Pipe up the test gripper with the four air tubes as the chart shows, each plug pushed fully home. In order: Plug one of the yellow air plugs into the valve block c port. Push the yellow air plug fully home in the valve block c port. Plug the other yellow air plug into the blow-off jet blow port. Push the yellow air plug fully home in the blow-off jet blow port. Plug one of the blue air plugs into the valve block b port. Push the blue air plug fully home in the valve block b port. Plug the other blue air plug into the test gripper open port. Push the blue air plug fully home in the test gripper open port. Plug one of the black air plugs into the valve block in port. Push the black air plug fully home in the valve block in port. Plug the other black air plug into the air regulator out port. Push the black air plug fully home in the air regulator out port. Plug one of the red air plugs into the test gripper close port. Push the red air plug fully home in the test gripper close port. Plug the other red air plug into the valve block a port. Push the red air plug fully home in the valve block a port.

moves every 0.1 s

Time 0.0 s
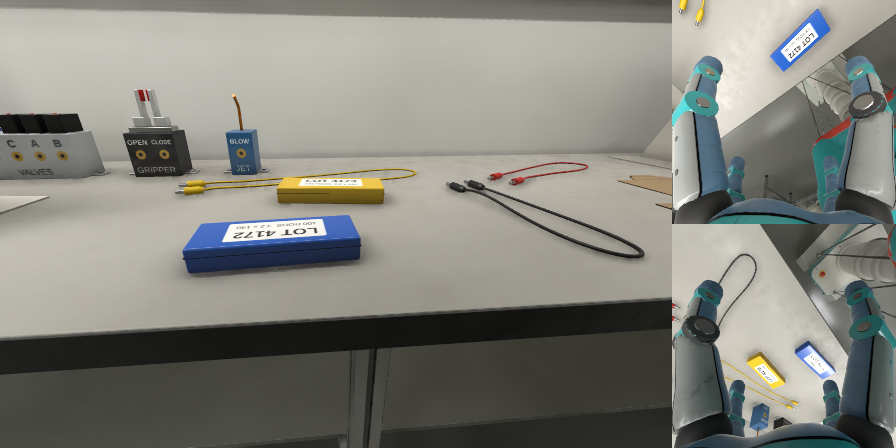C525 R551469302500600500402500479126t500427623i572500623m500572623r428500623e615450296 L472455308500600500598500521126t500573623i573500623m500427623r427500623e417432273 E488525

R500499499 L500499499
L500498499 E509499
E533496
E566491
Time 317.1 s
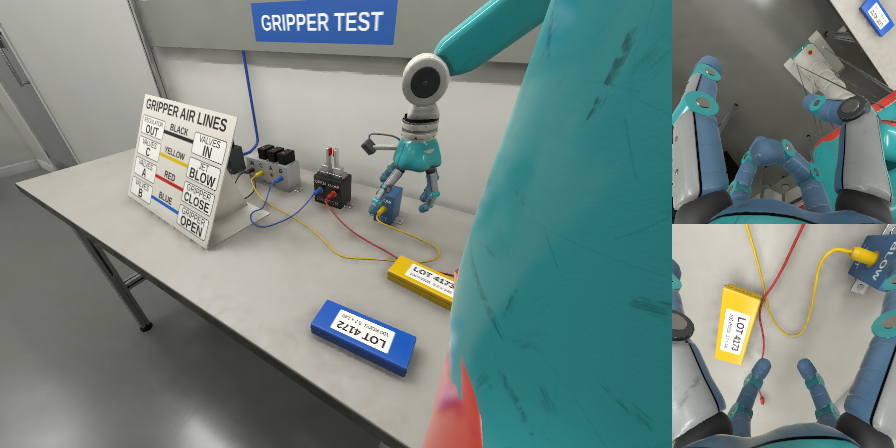C536 R539569367507600498587495548109t500405609i595500609m500528623r472500623e584468351 L423454265500600500555500584050t500532623i573500623m500468623r517500579e407431203 E443535

B429500499
B430500499
B432500499
B435500499
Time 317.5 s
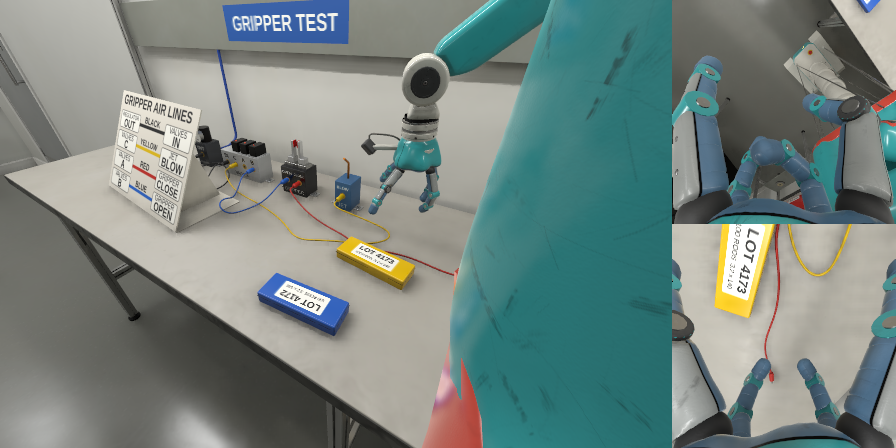C536 R539569367507600498587495548109t500405609i595500609m500528623r472500623e584469351 L423453265500600500554500584050t500532623i573500623m500468623r517500579e407431203 E443535

B439501499
B444501499
B451500500
B457500501
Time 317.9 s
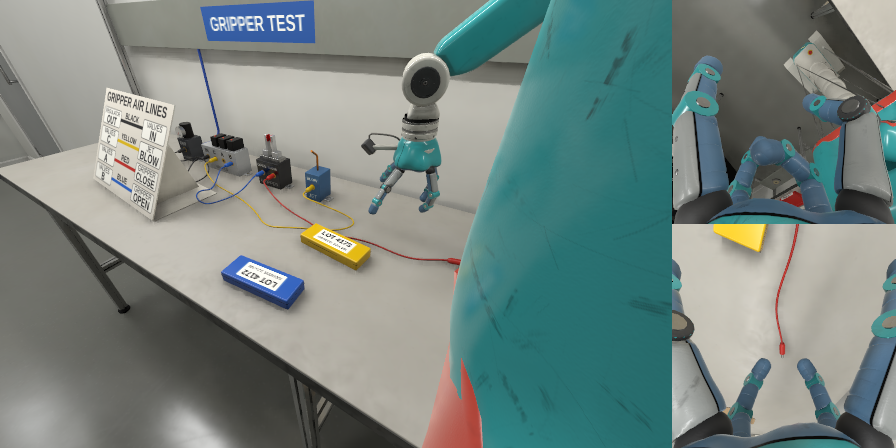C535 R539569367507600498587495548109t500405609i595500609m500528623r472500623e585469351 L423453265500600500554500584050t500532623i573500623m500468623r517500579e408431203 E443535

B465500501
B473500501
B481500501
B490500501
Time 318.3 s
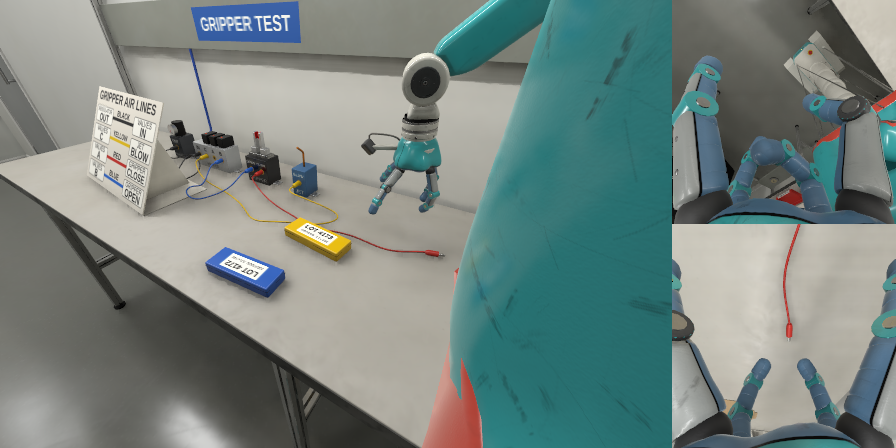C535 R539569367507600498587495548109t500405609i595500609m500528623r472500623e586468350 L423453265500600500554500584050t500532623i573500623m500468623r517500579e409431202 E443535

hold
hold
hold
hold
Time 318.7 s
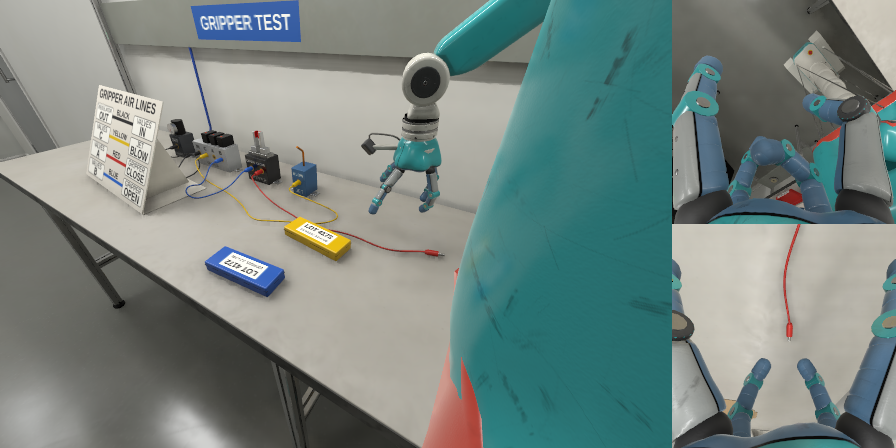C536 R539569367507600498587495548109t500405609i595500609m500528623r472500623e587468349 L423454265500600500554500584050t500532623i573500623m500468623r517500579e411431201 E443535

hold
hold
hold
R503506500 L500499500 B500500500
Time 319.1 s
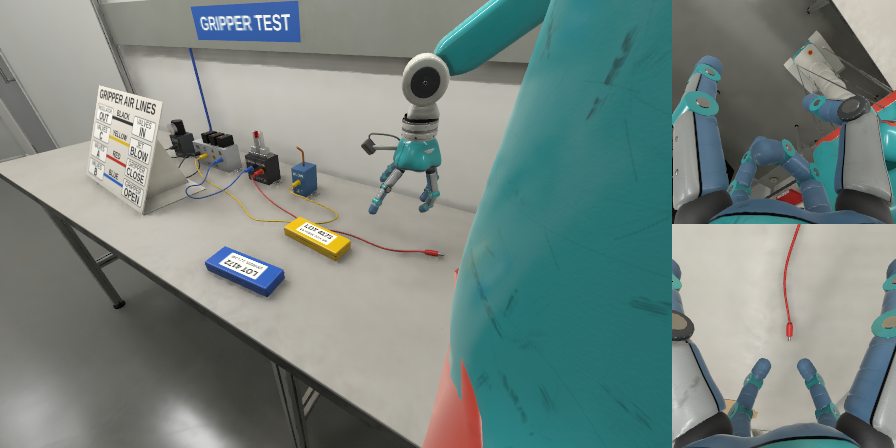C536 R539569367507600498587495548109t500405609i595500609m500528623r472500623e587468349 L423454265500600500554500584050t500532623i573500623m500468623r517500579e410431201 E443535

R507514499500500499500
R511521498
R513525498500500499500
R513527499499500498500
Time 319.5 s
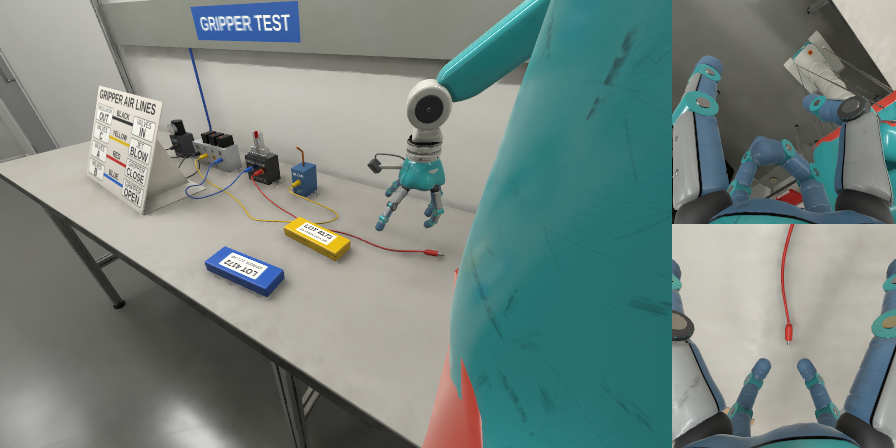C536 R544579367509600497587494548109t500405609i595500609m500528623r472500623e588475349 L423454265500600500554500584050t500532623i573500623m500468623r517500579e410431201 E443535

R513527500
R513526500500500498500
R513526499
R509521500500500499500
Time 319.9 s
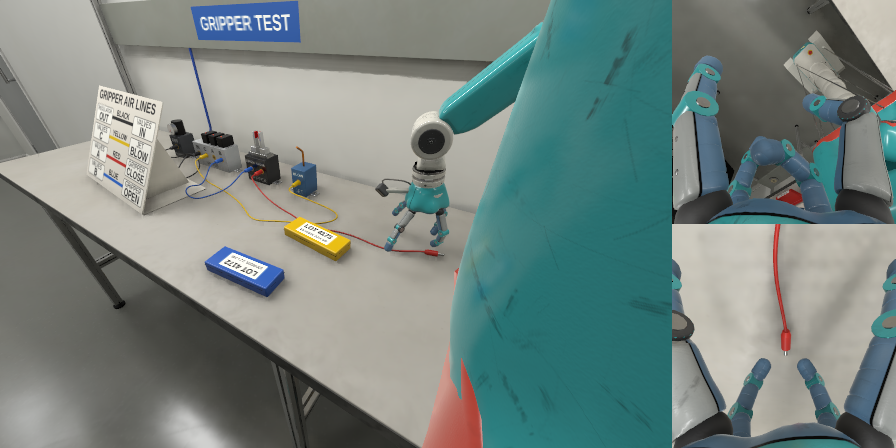C536 R549591367511599496587492548109t500405609i595500609m500528623r472500623e588484348 L423454265500600500554500584050t500532623i573500623m500468623r517500579e410431201 E443535

R506514500
R503506500
hold
hold
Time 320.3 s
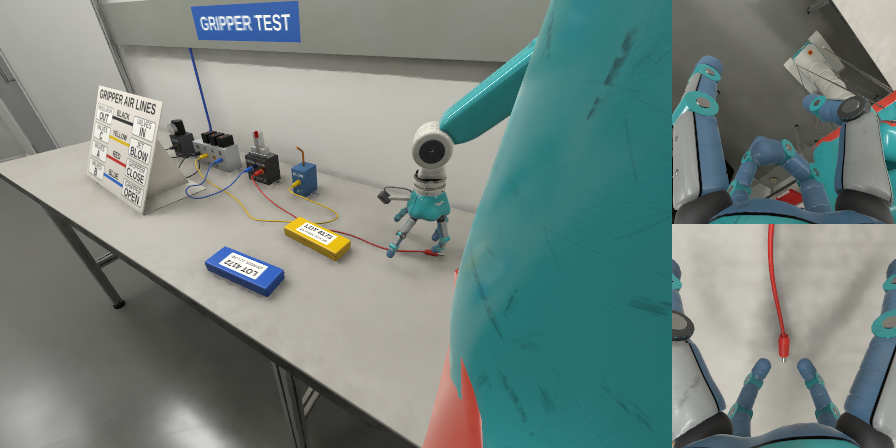C536 R550594367512599496587491548109t500405609i595500609m500528623r472500623e588488348 L423454265500600500554500584050t500532623i573500623m500468623r517500579e410431201 E443535

R500502499
R500505499
R500506500
R500506500
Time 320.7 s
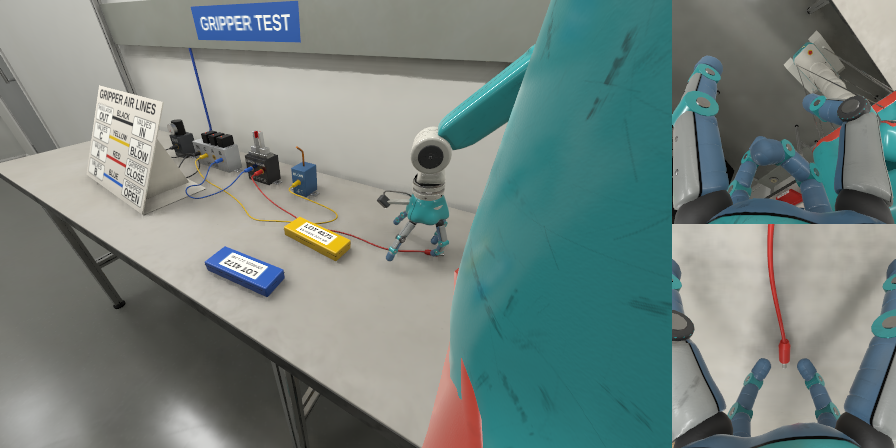C536 R550597367512599496587491548109t500405609i595500609m500528623r472500623e587490347 L423454265500600500554500584050t500532623i573500623m500468623r517500579e410431201 E443535

R500506499500499500500
R501505499
R501505500
R500505500
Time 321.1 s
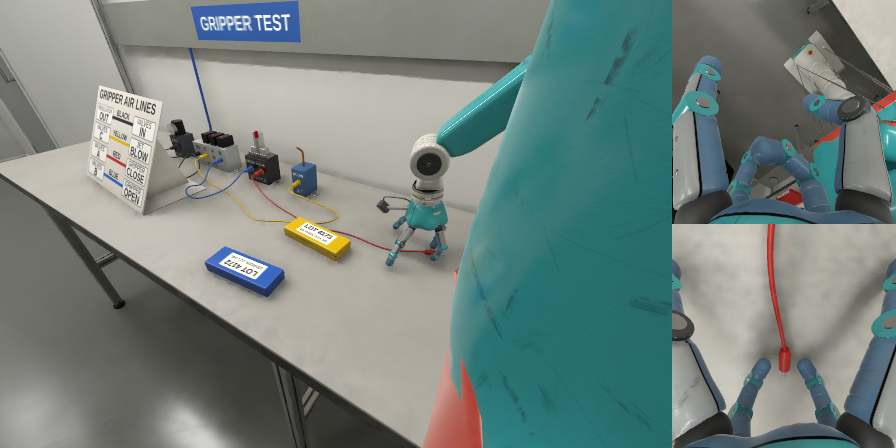C536 R550600367512599496587491549109t500405609i595500609m500528623r472500623e587492347 L423454265500600500554500584050t500532623i573500623m500468623r517500579e410431201 E443535

R500503500
hold
hold
hold
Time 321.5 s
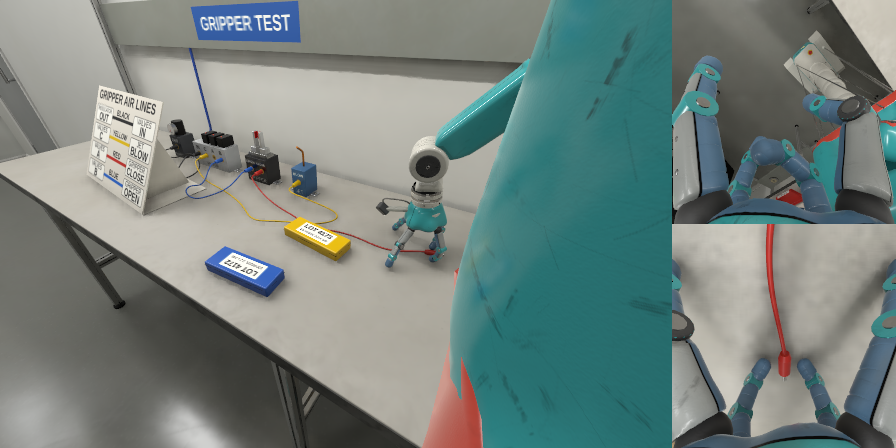C536 R550601367512599496587491549109t500405609i595500609m500528623r472500623e586494347 L423454265500600500554500584050t500532623i573500623m500468623r517500579e410431201 E443535

hold
hold
R501498499
hold
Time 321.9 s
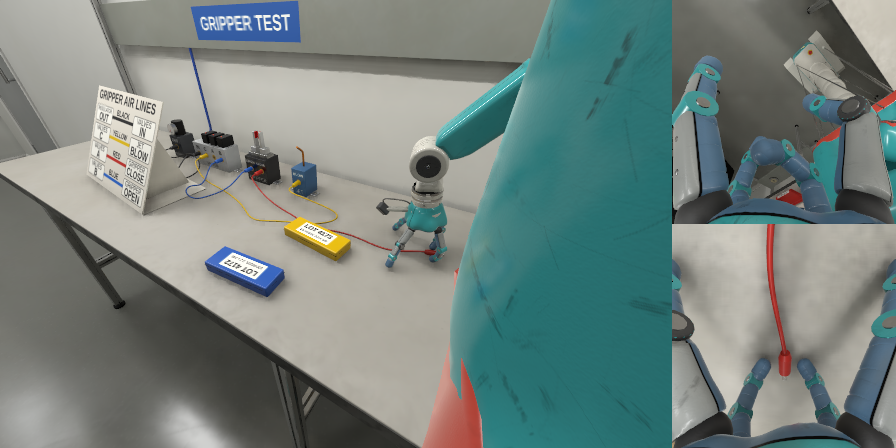C536 R550601367512599496587491549109t500405609i595500609m500528623r472500623e587493347 L423454265500600500554500584050t500532623i573500623m500468623r517500579e410431201 E443535

hold
hold
R501499500m500493501r507500501
hold
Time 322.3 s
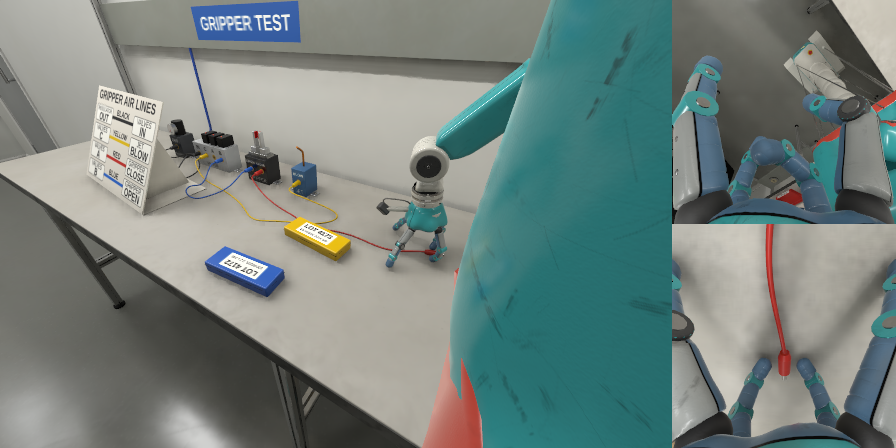C536 R550601367512599496587491549107t500405609i595500609m500527624r474500624e587493347 L423454265500600500554500584050t500532623i573500623m500468623r517500579e410431201 E443535

Rm500493501r507500501
Rm500492500r508500500
Rm500492499r509500499
Rm500490498r510500498
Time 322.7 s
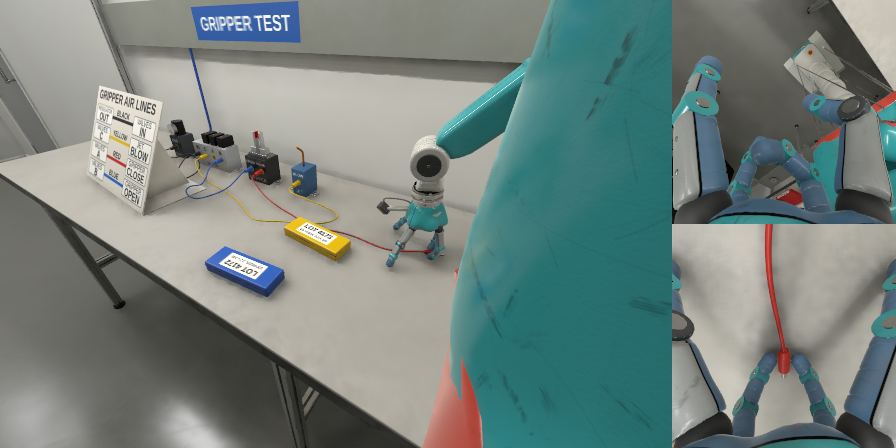C536 R550600367512599496587491549100t500405609i595500609m500519624r482500624e587493347 L423454265500600500554500584050t500532623i573500623m500468623r517500579e410431201 E443535

Rm500489497r510500497
Rm500491496r506500496
Rm500494497r502500498
Rm500498498r497500499
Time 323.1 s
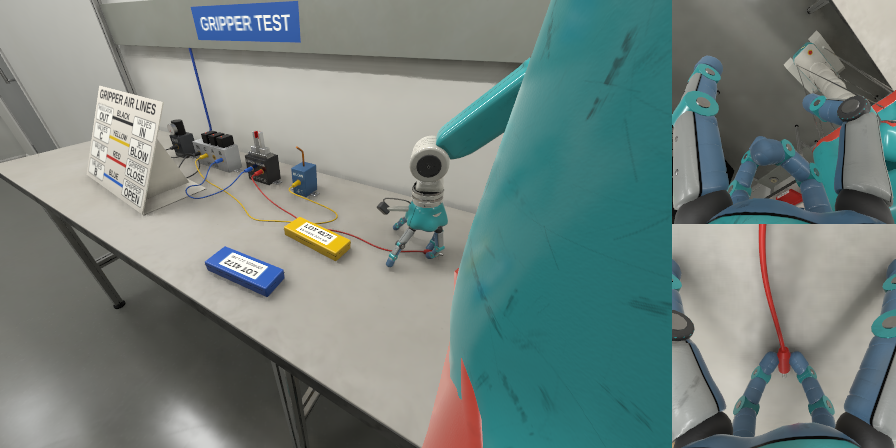C536 R550601367512599497587491549096t500405609i595500609m500516623r484500623e587493347 L423454265500600500554500584050t500532623i573500623m500468623r517500579e410431201 E443535

Rm500501498r495500499
Rm500504499r494500499
Rm500505500r495500500
Rm500504501r498500501
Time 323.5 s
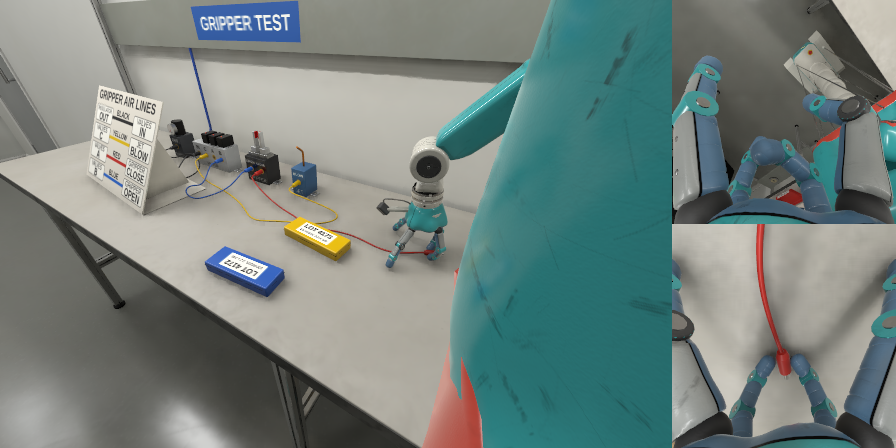C536 R550601367512599496587491549100t500405609i595500609m500519622r478500622e587493347 L423454265500600500554500584050t500532623i573500623m500468623r517500579e410431201 E443535

Rm500501501r502500501
Rm500498502r505500501
R500498500m500498502r506500501
R500498500m500498501r506500501
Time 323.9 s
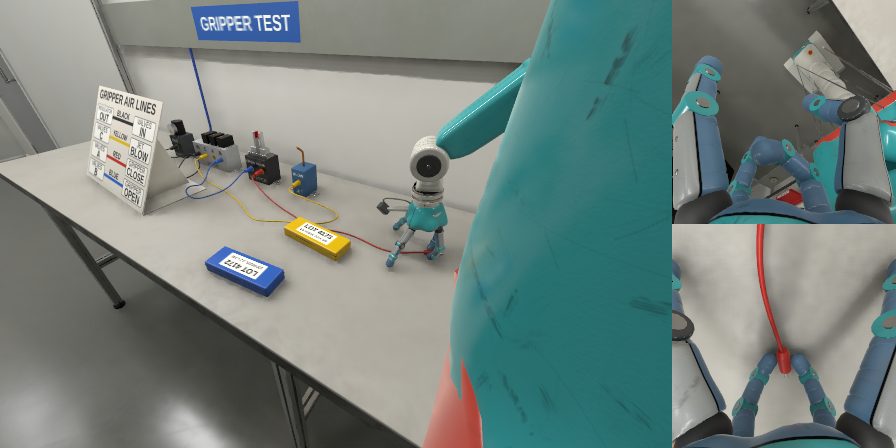C536 R550601367512599496587491549100t500405609i595500609m500519624r482500624e587493347 L423454265500600500554500584050t500532623i573500623m500468623r517500579e410431201 E443535

Rm500498500r504500500
Rr501500499
Rm500498498r499500498
Rr496500499
